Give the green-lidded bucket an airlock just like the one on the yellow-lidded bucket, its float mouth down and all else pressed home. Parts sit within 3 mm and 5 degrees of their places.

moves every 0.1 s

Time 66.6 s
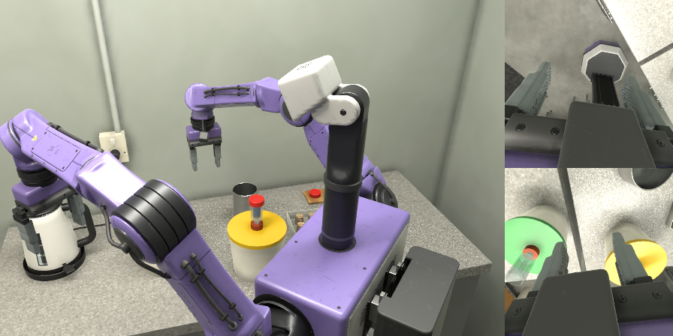C529 R464671556500600499596500530060e529601506 L403638433500600500555500584094e466590379

R542509530500509500500
R544510529500510500503
R545511528500510499500
R546511527500509499495
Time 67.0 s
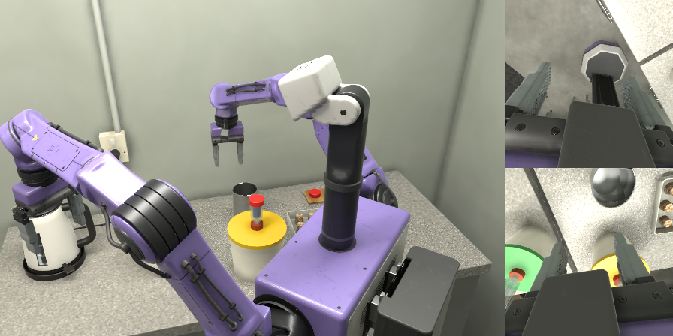C529 R482676569500600499599500516063e537598510 L403638433500600500555500584094e466590379

R546512526500509499500
R547513526501509500494
R546513524501509500500
R545513523500508500500
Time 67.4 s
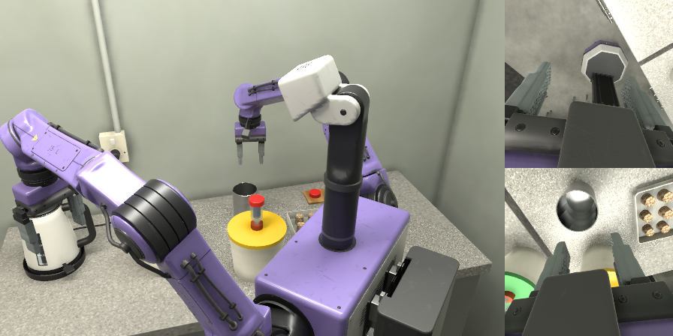C529 R497680578500600500600500506056e544597514 L403638433500600500555500584094e466590379

R544514523500508499500
R544516523500508499497
R544517523501508500507
R544518523500508500500
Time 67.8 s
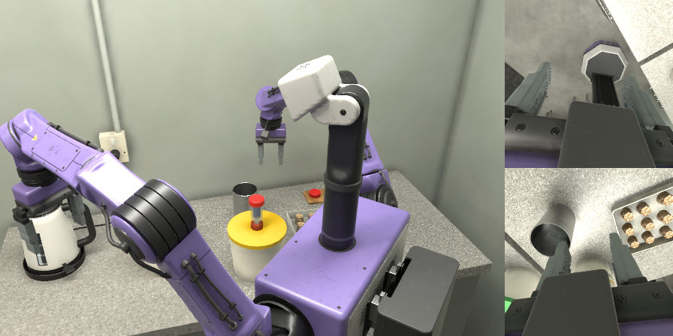C529 R516687588500600499600500494053e550598519 L403638433500600500555500584094e466590379

R544518522500508500500
R544520521500508499497
R543521521501508500500
R543522521501508500500
